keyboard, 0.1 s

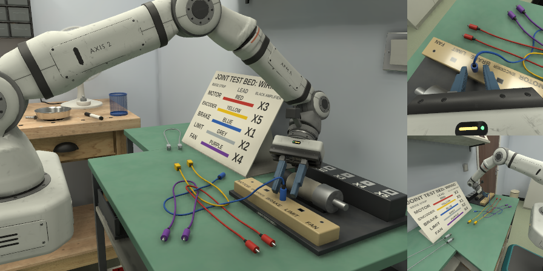R 180 310 719, -37 71 -60, -85 0 53, 31. Base. Camera 372, 0 26 97, 100 -1 0

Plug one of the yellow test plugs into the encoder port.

> d2 r4 w3
